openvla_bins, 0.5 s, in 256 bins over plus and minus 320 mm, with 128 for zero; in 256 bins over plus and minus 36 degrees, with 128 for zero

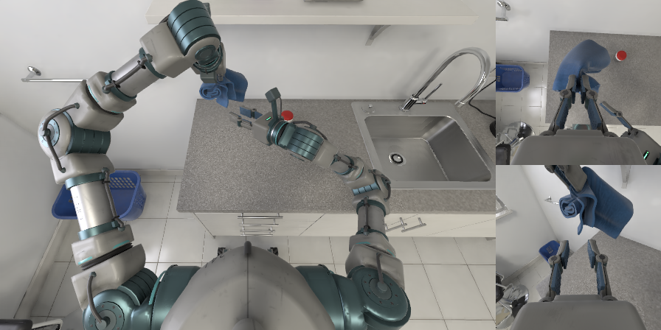R -25 -148 580, -72 -45 52, 69 -55 48, 33. L -86 -247 546, 0 -13 99, 100 0 0, 7. Base. Head 0 60. Camera 1676, 0 -50 -87

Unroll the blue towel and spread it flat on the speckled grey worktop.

115 120 137 108 123 141 87 128 128 128 128 128 128 11 128 128 128 128 128
